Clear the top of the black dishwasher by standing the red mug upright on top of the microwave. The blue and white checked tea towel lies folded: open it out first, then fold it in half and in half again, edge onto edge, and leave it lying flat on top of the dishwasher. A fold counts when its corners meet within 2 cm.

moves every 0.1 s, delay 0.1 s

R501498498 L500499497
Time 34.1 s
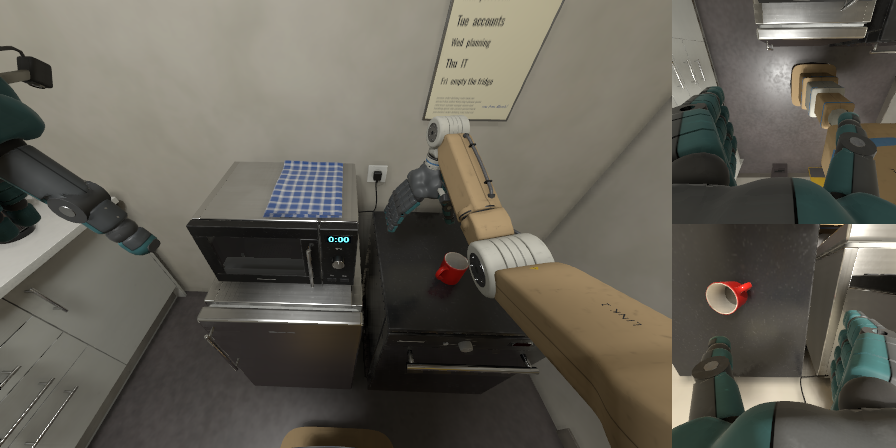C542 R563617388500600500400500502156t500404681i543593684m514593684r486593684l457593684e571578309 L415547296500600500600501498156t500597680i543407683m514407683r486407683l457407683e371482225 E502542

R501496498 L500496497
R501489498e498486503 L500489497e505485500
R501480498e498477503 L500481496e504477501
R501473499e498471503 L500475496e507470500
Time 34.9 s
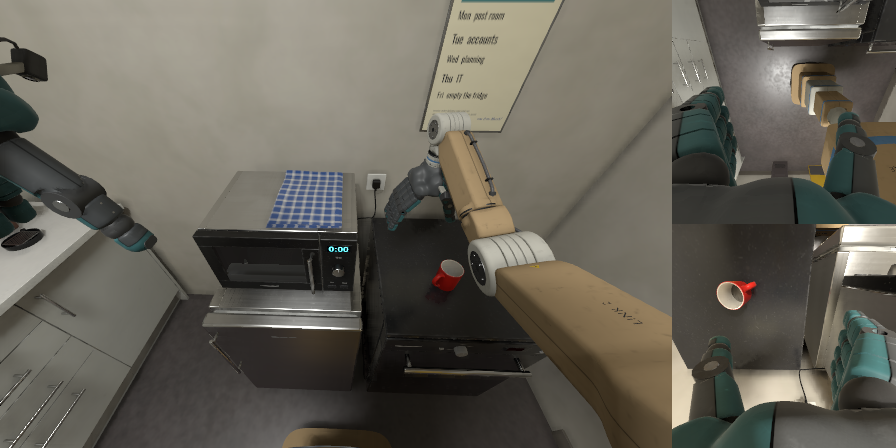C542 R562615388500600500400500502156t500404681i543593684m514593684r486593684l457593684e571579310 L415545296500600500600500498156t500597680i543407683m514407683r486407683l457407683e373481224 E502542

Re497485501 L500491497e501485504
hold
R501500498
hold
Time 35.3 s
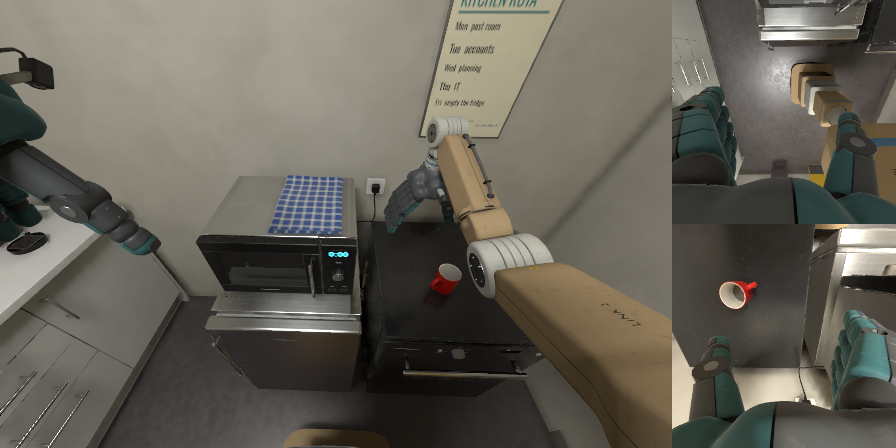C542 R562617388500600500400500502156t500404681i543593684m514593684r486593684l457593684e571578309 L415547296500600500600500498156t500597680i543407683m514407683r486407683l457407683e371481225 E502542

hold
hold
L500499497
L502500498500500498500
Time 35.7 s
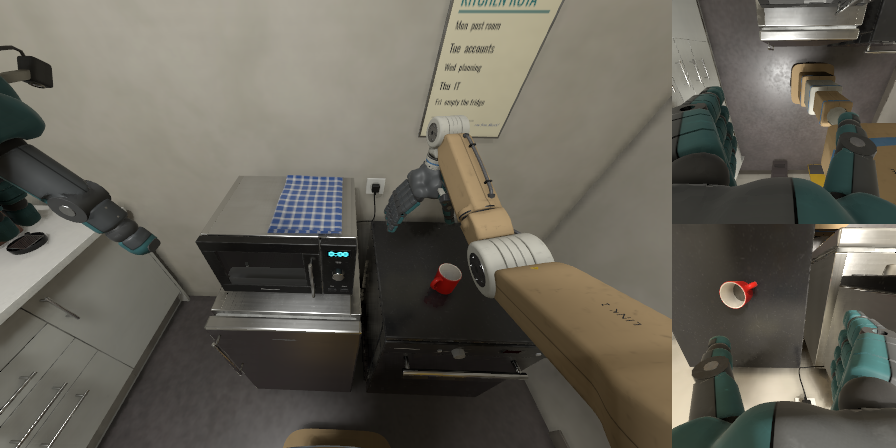C542 R563617388500600500400500502156t500404681i543593684m514593684r486593684l457593684e571578309 L415546296500600500600500498156t500597680i543407683m514407683r486407683l457407683e372481225 E502542

L505501499500500496500
L509503500501501494500
L512503501501501493500
L515504502500500491500
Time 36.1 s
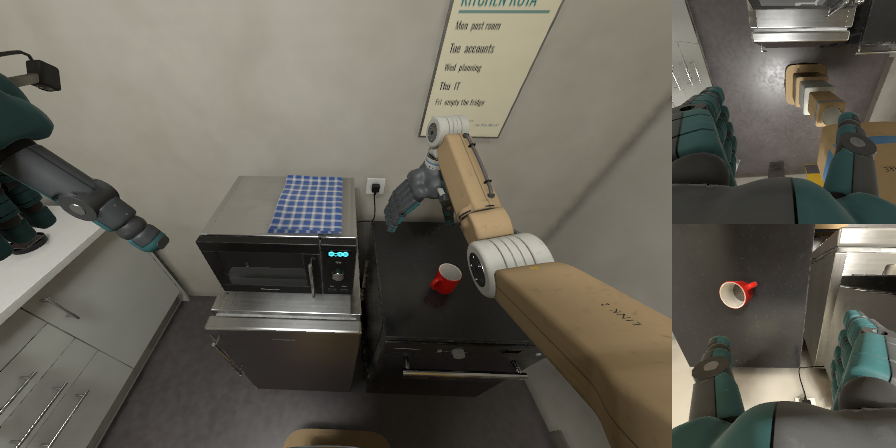C542 R562617388500600500400500502156t500404681i543593684m514593684r486593684l457593684e571578309 L418548298506600501600494497156t500597680i543407683m514407683r486407683l457407683e370483226 E502542

L518504503500500489500
L522503504501501486500
L524502506501500484500
L525502507500499483500
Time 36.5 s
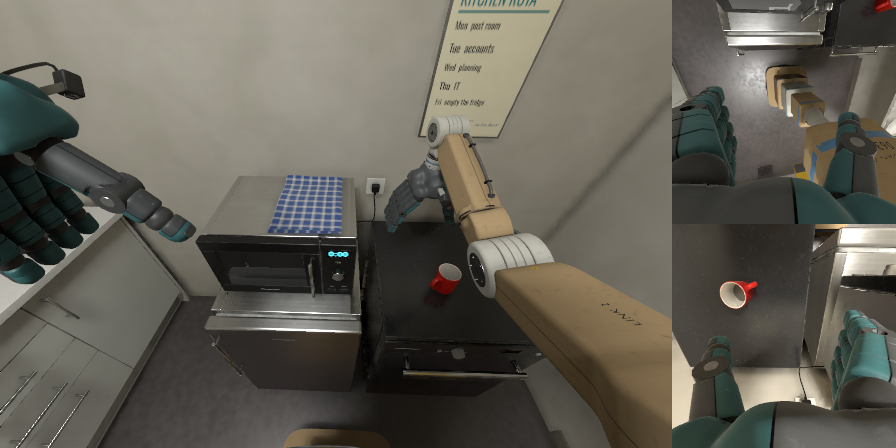C542 R563617388500600500400500502156t500404681i543593684m514593684r486593684l457593684e571578309 L427550301524597501597476496156t500597680i543407683m514407683r486407683l457407683e366487229 E502542

L527500507500499481500
L530497508501498479500
L530494509501497478500
L530491511500496476500e489522512
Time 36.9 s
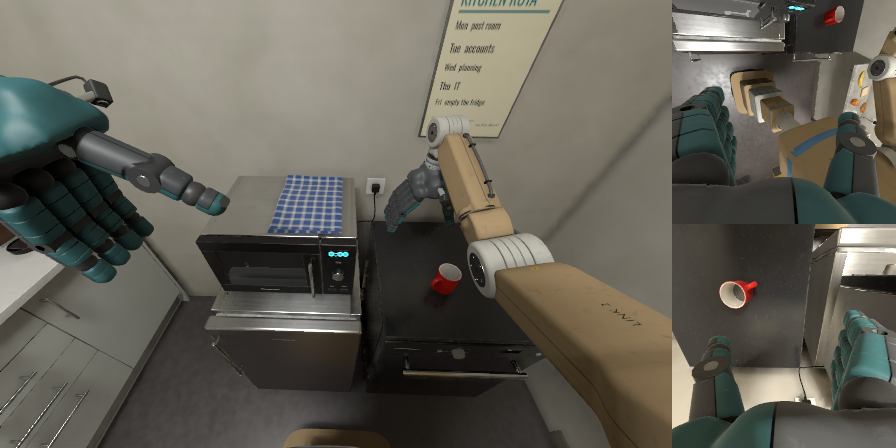C542 R563617388500600500400500502156t500404681i543593684m514593684r486593684l457593684e571579309 L439550306550587502587450498156t500597680i543407683m514407683r486407683l457407683e361495234 E502542

L529488513499494475500e489524510
L527485515499493474500e487532511
L523482517499492472500e487537512
L519479520498490471500e487541511
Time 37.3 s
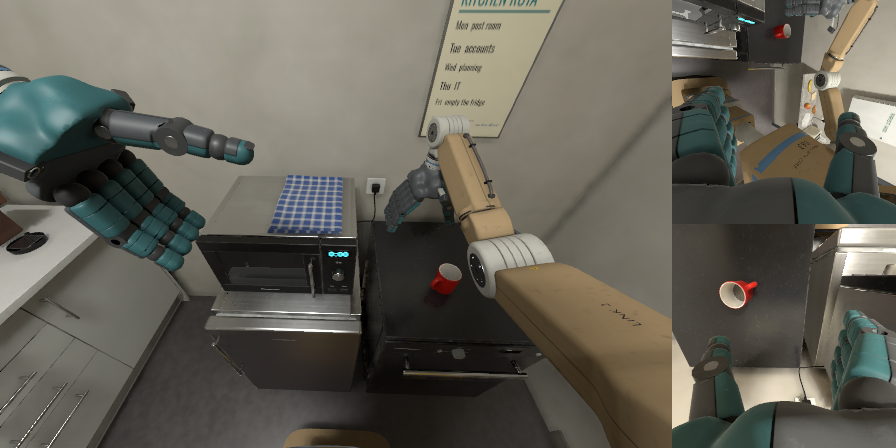C542 R563617388500600500400500502156t500404681i543593684m514593684r486593684l457593684e571579309 L452545314578563506562422505156t500597680i543407683m514407683r486407683l457407683e356506239 E502542

L513477524496488471500
L506476527495486470500
L499477530493484469500
L492480534492483470500
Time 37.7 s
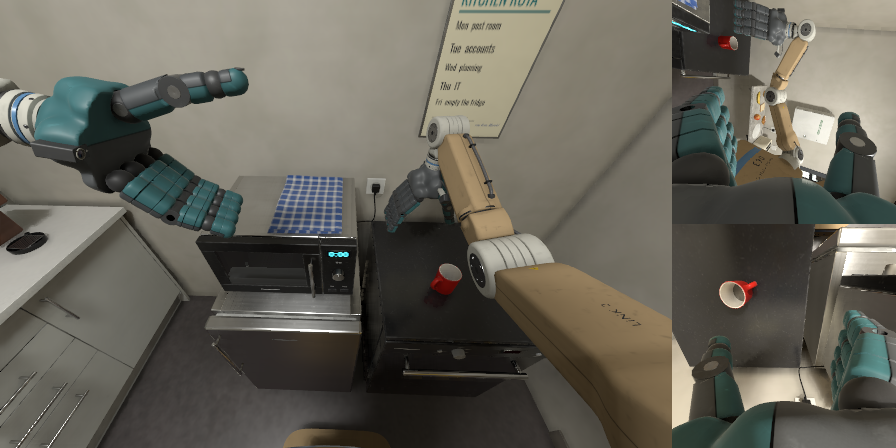C542 R563617387500600500400500502156t500404681i543593684m514593684r486593684l457593684e571579309 L458535327595525519522404518156t500597680i543407683m514407683r486407683l457407683e352523243 E502542

L484484536490482470500
L475490539488480469500
L467499541486479470500
L460508542483478471500
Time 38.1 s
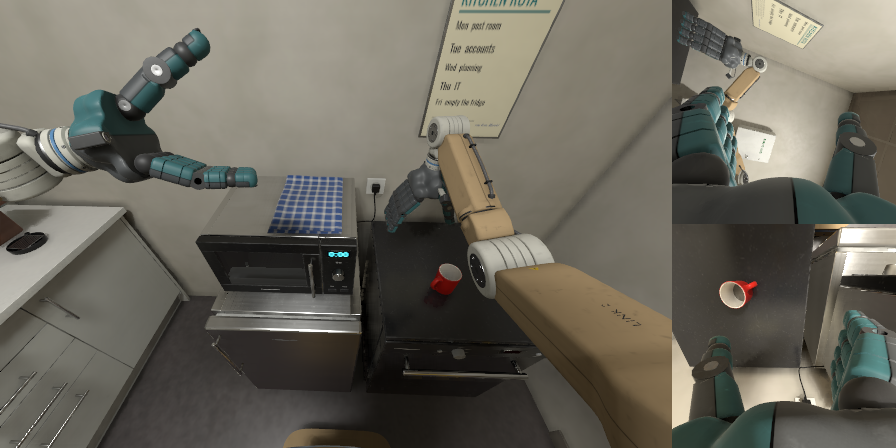C542 R563617387500600500400500502156t500404681i543593684m514593684r486593684l457593684e571579309 L449530345589488544472410532156t500597680i543407683m514407683r486407683l457407683e351544243 E502542

L454517543479478470500
L448524545474479466500
L446529547470480461500
L448537547465482456500
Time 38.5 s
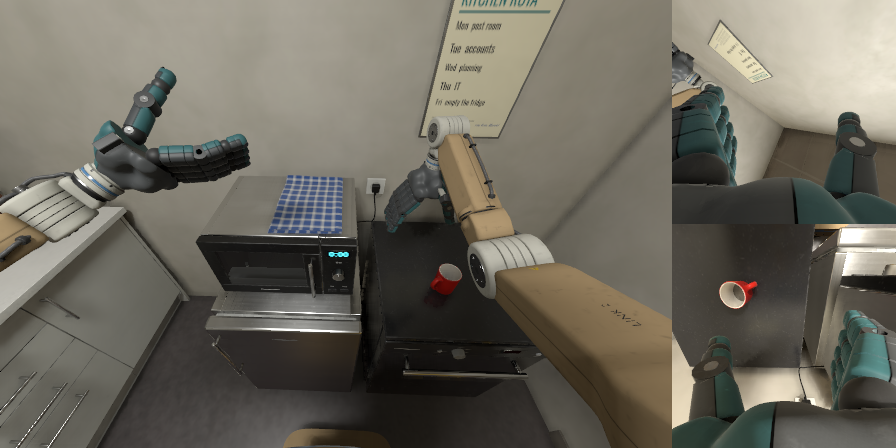C542 R563617387500600500400500502156t500404681i543593684m514593684r486593684l457593684e572579309 L429538366560471574425448541156t500597680i543407683m514407683r486407683l457407683e355568242 E502542

L456545542462486452500
L468555536460490450500
L485562528460494450500
L503562523460496450500
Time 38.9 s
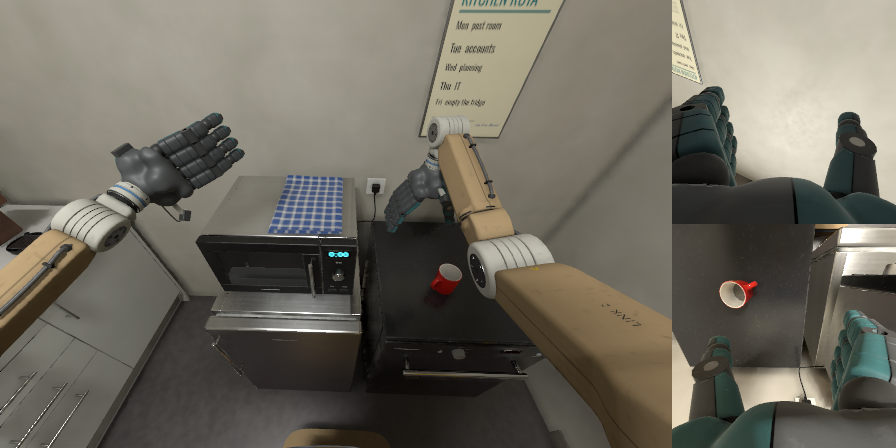C543 R563617387500600500400500502156t500404681i543593684m514593684r486593684l457593684e571579308 L411561386528488595411533531156t500597680i543407683m514407683r486407683l457407683e366589245 E502542

L515550519462497452500
L520532517466498455500
L519517515470497460500
L517505512473496465500
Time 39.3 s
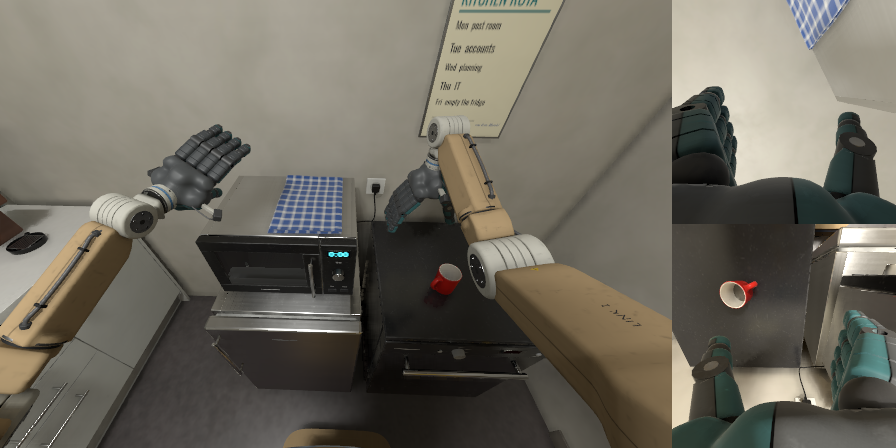C543 R563617387500600500400500502156t500404681i543593684m514593684r486593684l457593684e571579308 L416581395527518595457590495156t500597680i543407683m514407683r486407683l457407683e377599255 E502542

L515497510475495468500
L515493507476494470500
L516492505476493472500
L517490503476492473500
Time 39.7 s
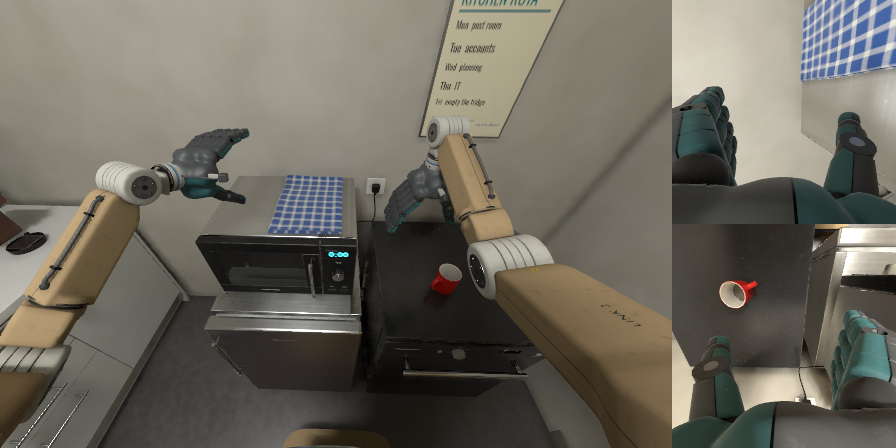C543 R562617387500600500400500502156t500404681i543593684m514593684r486593684l457593684e571579308 L423581399533537587506591458156t500597680i543407683m514407683r486407683l457407683e381596269 E502542

L518489501477492475500
L519488499477491476500
L517489498477490478500
L516490499478489481500
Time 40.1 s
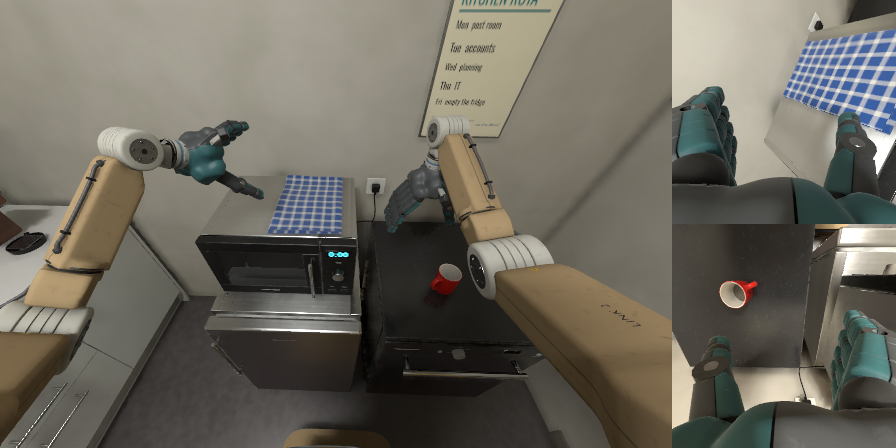C543 R562617387500600500400500502156t500404681i543593684m514593684r486593684l457593684e571579308 L430578400539552576544562435156t500597680i543407683m514407683r486407683l457407683e385590281 E502542

L517493501478488483500
L517499505478485485500
L518506511478482487500
L520513515479481491500
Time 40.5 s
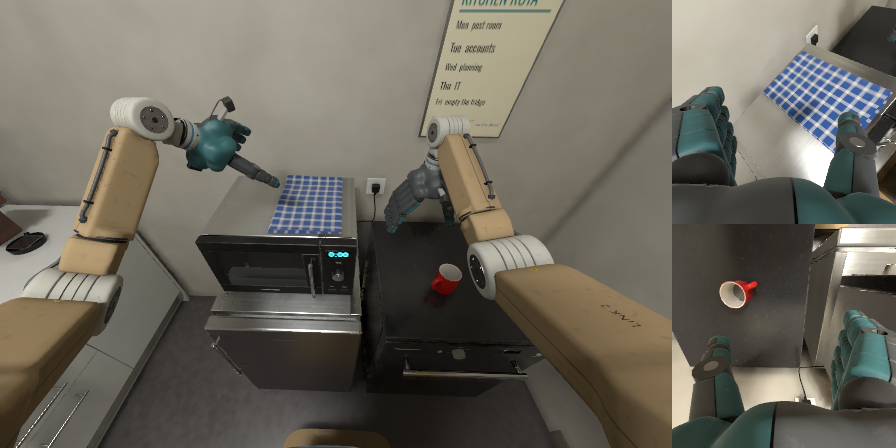C543 R562617387500600500400500502156t500404681i543593684m514593684r486593684l457593684e571579308 L437578402540565565569524432156t500597680i543407683m514407683r486407683l457407683e393585293 E502542

L523517514480481494500
L525518510483482497500
L526517506484483499500
L526515502485484501500
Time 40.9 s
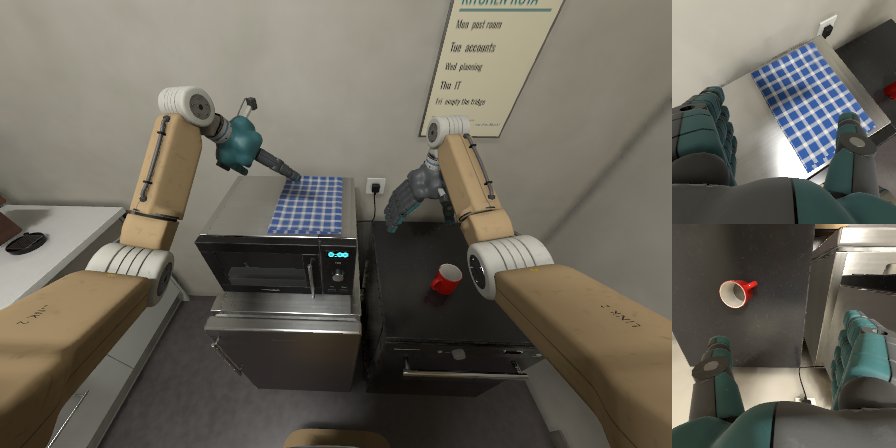C543 R562617387500600500400500502156t500404681i543593684m514593684r486593684l457593684e571579307 L446586408531579553587499451156t500597680i543407683m514407683r486407683l457407683e410582304 E502542

L526512498487485502500
L526510495488486502500
L525508494489487503500
L524507492490489504500
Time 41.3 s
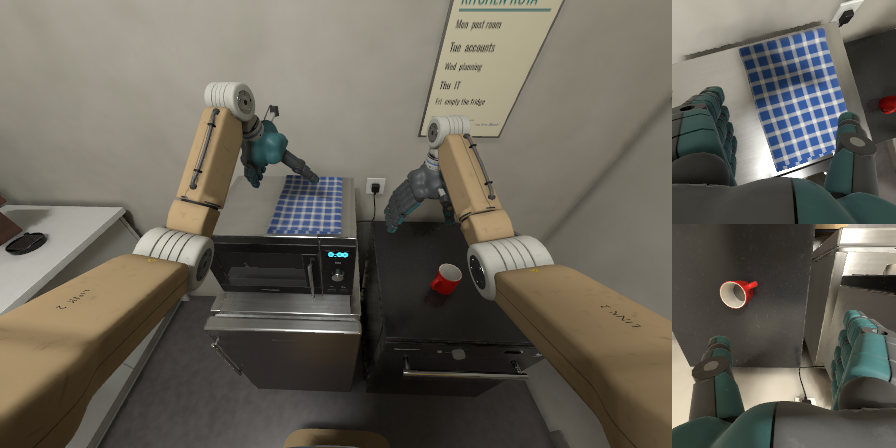C543 R562617386500600500400500502156t500404681i543593684m514593684r486593684l457593684e571579307 L457592407519589541596493472156t500597680i543407683m514407683r486407683l457407683e426579311 E502542

L522505491491490504500
L519503490492491503500
L517502490494492503500
L515501490495493504500
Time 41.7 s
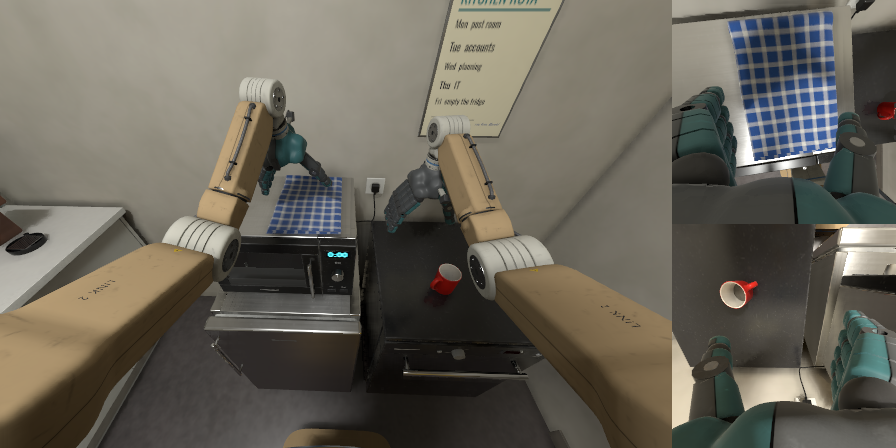C543 R562617386500600500400500502156t500404681i543593684m514593684r486593684l457593684e570579307 L466595404509595531599495488156t500597680i543407683m514407683r486407683l457407683e439575313 E502542

L512500492496495503500
L509499493496496502500
L506499493497496502500
L504498495
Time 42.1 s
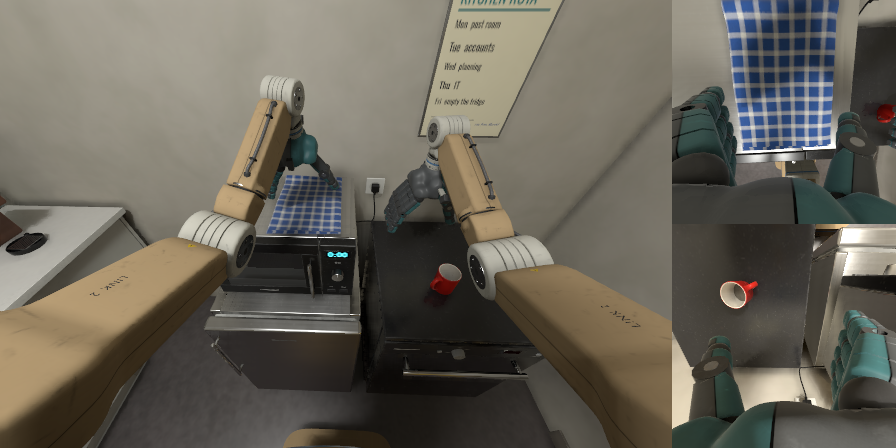C543 R562617386500600500400500502156t500404681i543593684m514593684r486593684l457593684e570579307 L471596401502597526600499496156t500597680i543407683m514407683r486407683l457407683e446573314 E502542

L502499496499499501500
L500499497
hold
hold
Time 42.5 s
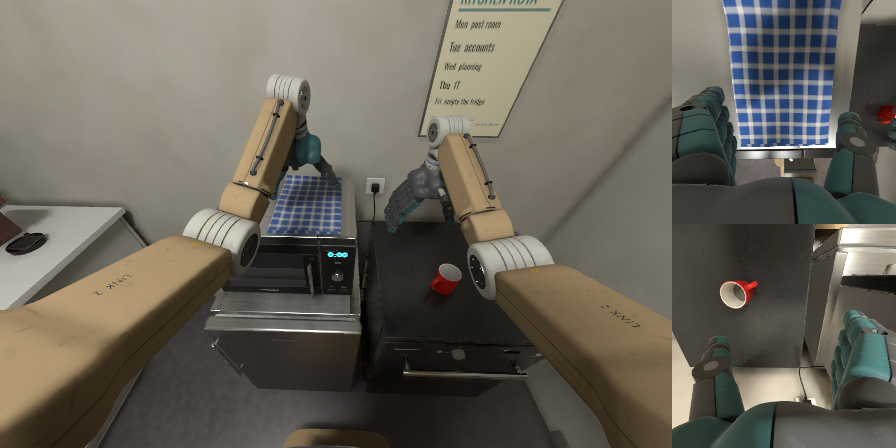C543 R562617386500600500400500502156t500404681i543593684m514593684r486593684l457593684e570579307 L472596400500597524600500498156t500597680i543407683m514407683r486407683l457407683e448572314 E502542

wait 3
L498497496
hold
L498497497
hold
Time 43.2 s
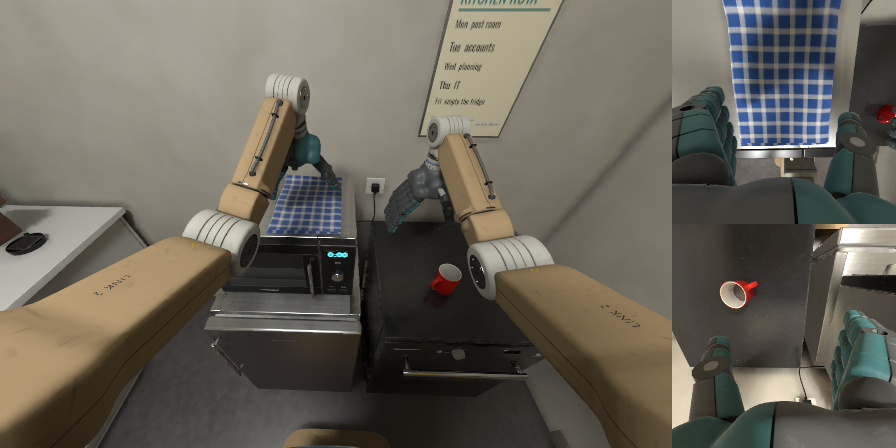C543 R562617386500600500400500502156t500404681i543593684m514593684r486593684l457593684e570579307 L472596400500597525600500498156t500597680i543407683m514407683r486407683l457407683e448572314 E502542

hold
R500499497501501500500 L499500498t500499500i500501500m500501500r500501500l500501500
R507503493506504499500t500506500i500494500m500494500r500494500l500494500 L499504498497500500500t500494500i500506500m500506500r500506500l500506500
R515507487512508497500t500511500i500489500m500489500r500489500l500489500 L500509498494500501500t500488500i500512500m500512500r500512500l500512500
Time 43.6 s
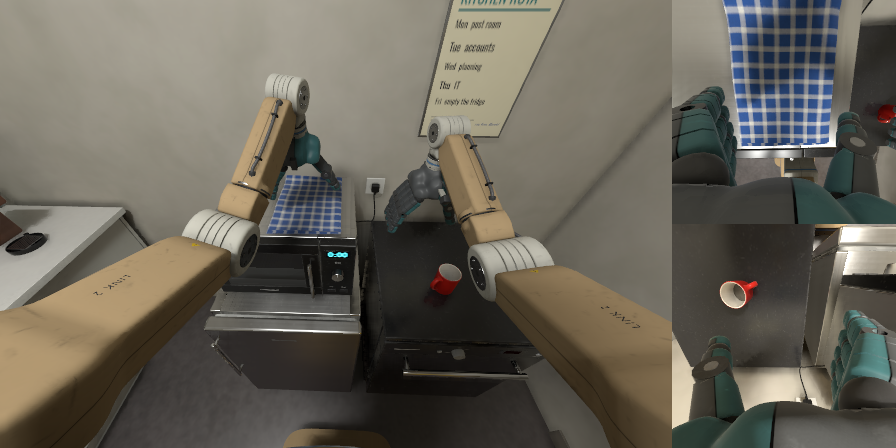C543 R563617386500600502400500503156t500404681i543593684m514593684r486593684l457593684e571580307 L472596400500597524600500498156t500596680i543407684m514407684r486407684l457407684e448572314 E502542

R519509484515510497500t500511500i500489500m500489500r500489500l500489500 L501510499494500501500t500489500i500512500m500512500r500512500l500512500
R519509484515511497500t500509499i500495500m500495500r500495500l500495500 L501511498494500501500t500490500i500511500m500511500r500511500l500511500
R519510485515511497500t500503501 L500512498494500501500t500490499i500511500m500511500r500511500l500511500
R518511485514510496500t500499499i500499500m500499500r500499500l500499500 L499512499493500501500t500490500i500504500m500504500r500504500l500504500
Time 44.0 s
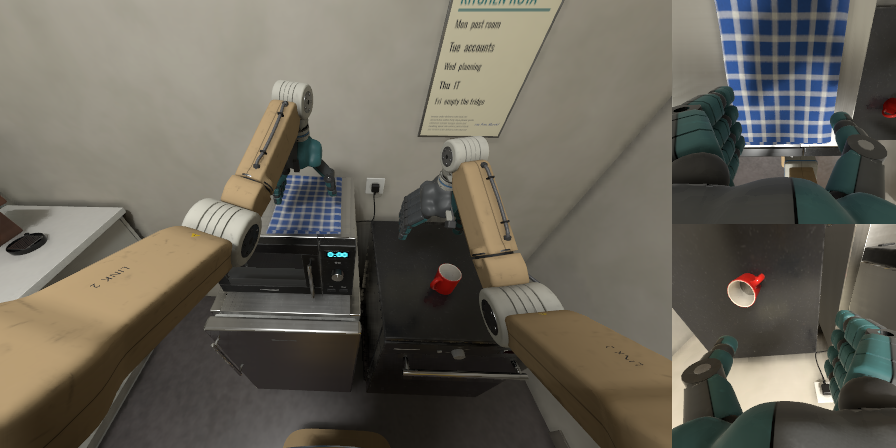C543 R570621381506597523402502519140t500416681i543582684m514582684r486582684l457582684e577595295 L472601400499599514600501498136t500583681i543422684m514422684r486422684l457422684e449568316 E502542

R517513485514510496500t500499500i500501500m500501500r500501500l500501500 L499512499493500501500t500495500i500504500m500504500r500504500l500504500
R516515486514511496500t500509502i500497501m500497501r500497501l500497501 L498510498494500501500t500497500i500503500m500503500r500503500l500503500
R516518486513511495500t500500499i500499499m500499499r500499499l500499499 L498509497496500501500t500501500i500499500m500499500r500499500l500499500
R515521486513512494500t500501500i500500499m500500499r500500499l500500499 L499508496497500500500t500495500i500501500m500501500r500501500l500501500
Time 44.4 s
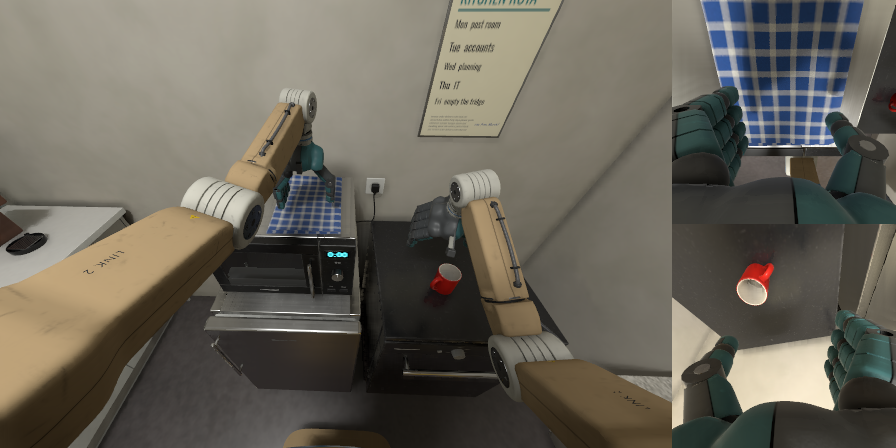C543 R579628376516590541406501535137t500418682i543581684m514581684r486581684l457581684e579609279 L472607401497600503600503497124t500577681i543427684m514427684r486427684l457427684e451559319 E502542

R514524486513512494500t500508502i500497501m500497501r500497501l500497501 L499507496498500500500t500500499i500501500m500501500r500501500l500501500
R513526486512512493500t500499499i500499500m500499500r500499500l500499500 L498506495t500499500i500501500m500501500r500501500l500501500
R513529487511512492500t500506501i500496501m500496501r500496501l500496501 L498505495t500492501i500504500m500504500r500504500l500504500
R512531488511513492500t500497498i500500499m500500499r500500499l500500499 L498506495500500500500t500499500i500500499m500500499r500500499l500500499
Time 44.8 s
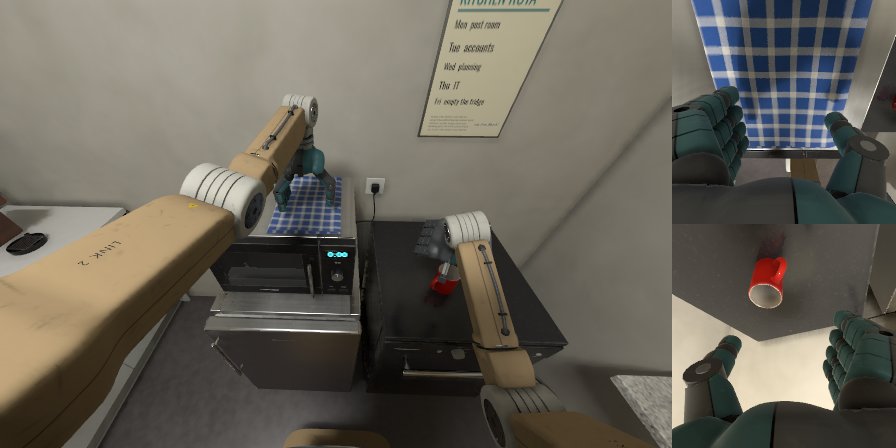C543 R586639371532579552414501551133t500420682i543579684m514579684r486579684l457579684e573620263 L472611401497600500600503497122t500575681i543427684m514427684r486427684l457427684e453554320 E502542

R512532488512513492500t500501500i500499500m500499500r500499500l500499500 L498505495t500493500i500502500m500502500r500502500l500502500
R511530488511511493500t500507501i500497500m500497500r500497500l500497500 L499504494t500502499i500499500m500499500r500499500l500499500
R505519491507507495500t500498499i500501500m500501500r500501500l500501500 L499505494
R500506496 L498504494
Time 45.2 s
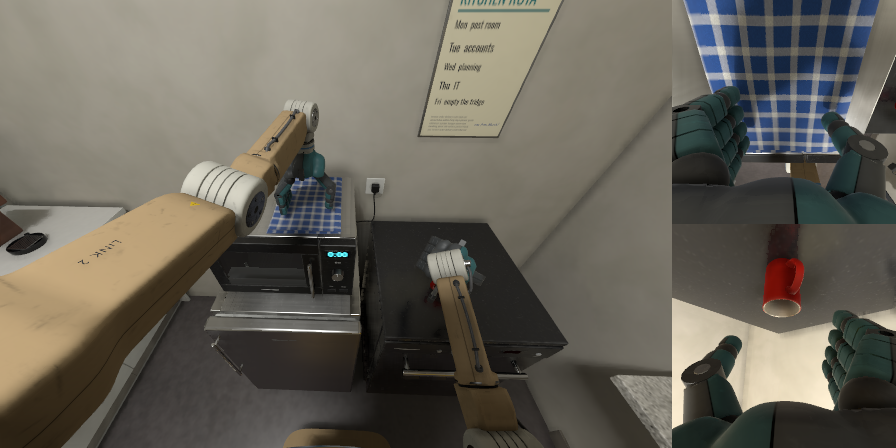C543 R592652367549567556425500566128t500423682i543577684m514577684r486577684l457577684e562626249 L473614401497600500600503497117t500572681i543429684m514429684r486429684l457429684e454553320 E502542

L498502494
hold
L498498494
hold
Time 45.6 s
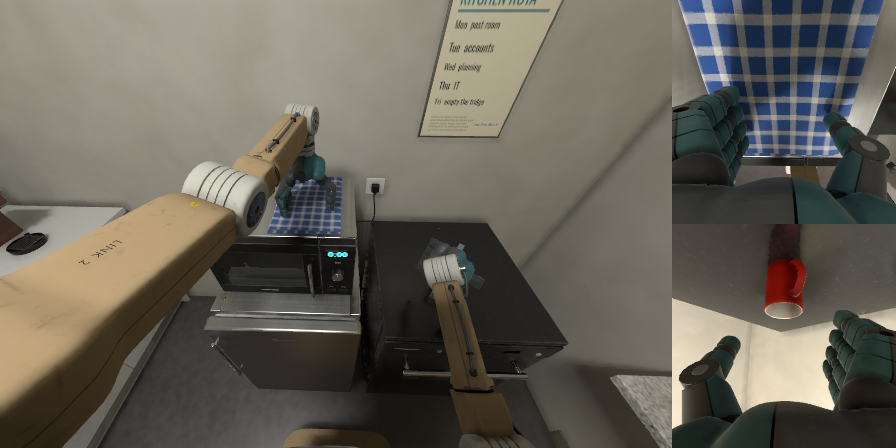C543 R592652367550566557425500566133t500419681i543579684m514579684r486579684l457579684e560626247 L473616402497600500600503497120t500574680i543428684m514428684r486428684l457428684e454553320 E502542

hold
hold
R499497498
R498496498
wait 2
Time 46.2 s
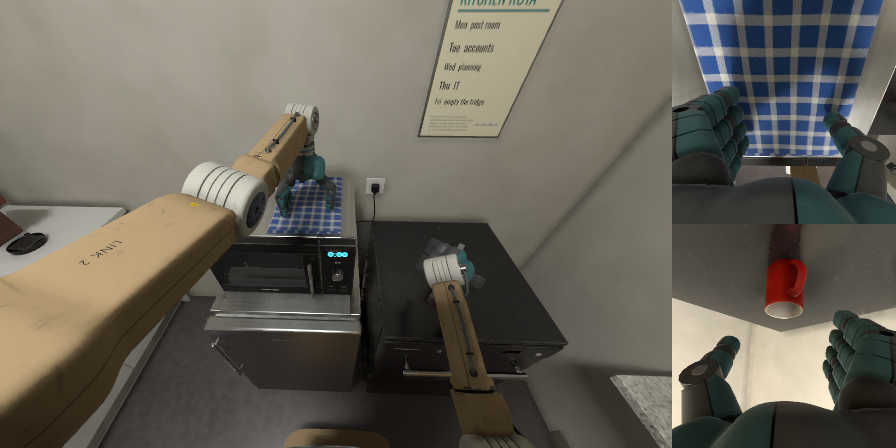C543 R592652367550566557425500566134t500419681i543579684m514579684r486579684l457579684e560626247 L472616402497600500600503497120t500574680i543428684m514428684r486428684l457428684e454553320 E502542

hold
R501511501t500503500i500497500m500497500r500497500l500497500 L498499493
R504525503t500504500i500496500m500496500r500496500l500496500 L498501493
R505532504 L498502494
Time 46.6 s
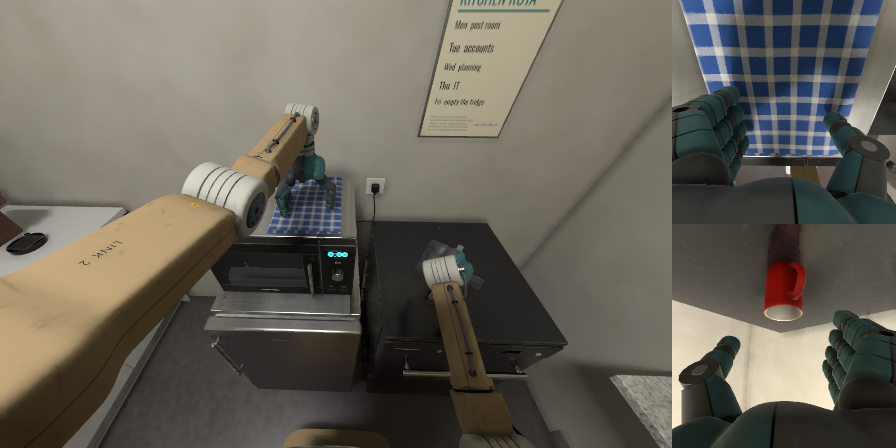C543 R592656367550566556425500566131t500420681i543577684m514577684r486577684l457577684e560626247 L473616402497600500600503497120t500574680i543428684m514428684r486428684l457428684e454553320 E502542

R505530504t500506500i500494500m500494500r500494500l500494500 L498502494
R504529504t500504500i500491500m500491500r500491500l500491500 L498501493
R504527504t500504500i500496500m500496500r500496500l500496500 L498502492
R505523505t500504500i500496500m500496500r500496500l500496500 L497502493
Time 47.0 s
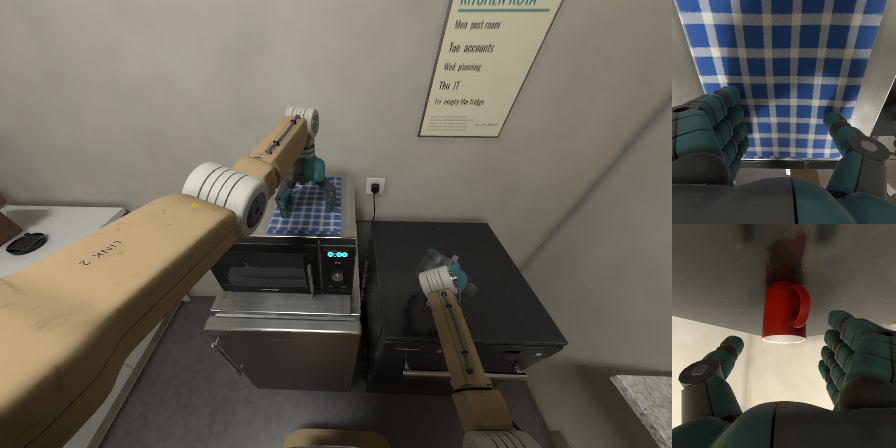C543 R594669370550566556425500567119t500425681i543570684m514570684r486570684l457570684e562626248 L473618402497600500600503497120t500574680i543428684m514428684r486428684l457428684e454553320 E502542

R506518505i500497500m500497500r500497500l500497500 L497502493
R506515506t500504500
R505512506t500501500i500501500m500501500r500501500l500501500
R503507504t500507501i500498500m500498500r500498500l500498500
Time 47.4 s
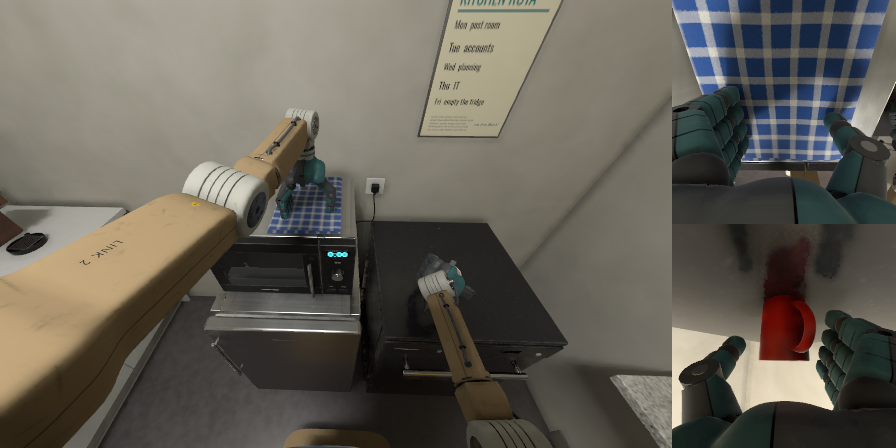C543 R597678373550566556425500567113t500428681i543567684m514567684r486567684l457567684e564625251 L473619402497600500600503497120t500574680i543428684m514428684r486428684l457428684e454553320 E502542

R501501500t500499500i500501500m500501500r500501500l500501500
Rt500505500i500498500m500498500r500498500l500498500
Rt500500499
Rt500503500i500496500m500496500r500496500l500496500
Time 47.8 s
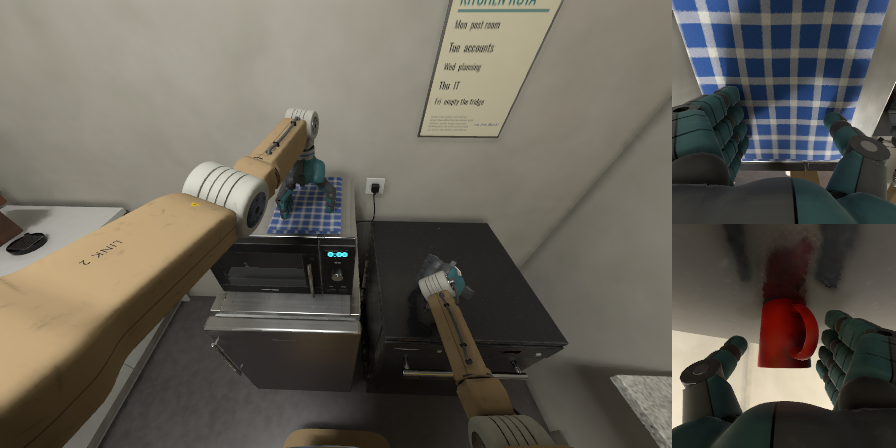C543 R598679374550566556425500566110t500431681i543567684m514567684r486567684l457567684e565625253 L472619402497600500600503497120t500574680i543428684m514428684r486428684l457428684e454553320 E502542

Rt500504500
Rt500504500i500496500m500496500r500496500l500496500
Ri500496500m500496500r500496500l500496500
Rt500504500i500496500m500496500r500496500l500496500
Rt500504500i500496500m500496500r500496500l500496500
Rt500504500i500496500m500496500r500496500l500496500
Rt500504500i500496500m500496500r500496500l500496500
Rt500504500i500496500m500496500r500496500l500496500
